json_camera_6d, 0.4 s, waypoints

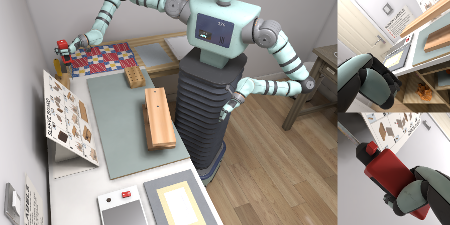R -543 -305 1277, -100 6 -6, 9 67 -74, 6, tips 17 33 100, 18 54 102, 3 49 101. L 245 38 1244, -33 81 48, 52 -27 81, 0, tips 18 -37 68, 14 -41 105, 5 -37 62. Base. Camera 1867, 5 -71 -70
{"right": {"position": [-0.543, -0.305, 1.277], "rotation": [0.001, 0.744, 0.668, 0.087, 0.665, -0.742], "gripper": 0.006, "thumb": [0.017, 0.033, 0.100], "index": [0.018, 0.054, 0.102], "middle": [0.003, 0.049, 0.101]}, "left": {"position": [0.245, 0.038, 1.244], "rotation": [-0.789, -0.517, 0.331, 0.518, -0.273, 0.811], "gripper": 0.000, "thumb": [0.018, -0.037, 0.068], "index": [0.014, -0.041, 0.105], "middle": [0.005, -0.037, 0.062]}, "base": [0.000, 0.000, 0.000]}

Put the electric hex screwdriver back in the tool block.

{"right": {"position": [-0.587, -0.287, 1.279], "rotation": [0.006, 0.748, 0.663, 0.044, 0.663, -0.748], "gripper": 0.000, "thumb": [0.020, 0.060, 0.082], "index": [0.017, 0.036, 0.096], "middle": [0.003, 0.048, 0.101]}, "left": {"position": [0.245, 0.038, 1.244], "rotation": [-0.789, -0.518, 0.329, 0.518, -0.273, 0.811], "gripper": 0.000, "thumb": [0.018, -0.037, 0.068], "index": [0.014, -0.041, 0.105], "middle": [0.005, -0.037, 0.062]}, "base": [0.000, 0.000, 0.000]}
